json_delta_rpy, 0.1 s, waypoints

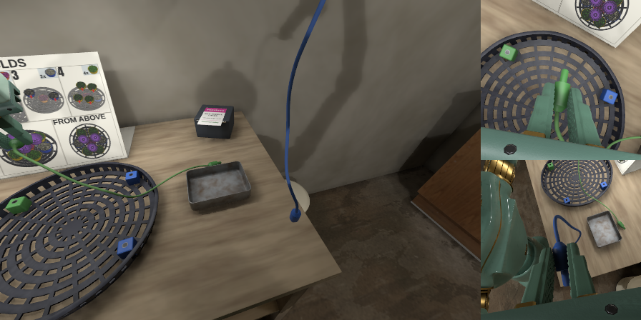R 449 -123 501, -17 64 -75, 97 25 0, 16. L 473 424 196, 31 23 -92, 60 -80 0, 16. Base. Head 5 42. Camera 242 7 386, 74 6 -67, 9 -100 0

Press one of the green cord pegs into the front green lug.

{"right": {"position": {"x": 0.3, "y": 1.5, "z": -0.2}, "rotation": {"roll": 0.0, "pitch": 0.0, "yaw": -0.2}, "grip": 0.00}, "left": {"position": {"x": 0.5, "y": -0.8, "z": -0.7}, "rotation": {"roll": 0.2, "pitch": -0.3, "yaw": -0.6}, "grip": 0.00}, "base": {"forward": 0.0, "left": 0.2, "turn_left": 0.0}, "head": {"pan": -0.3, "tilt": -0.2}}
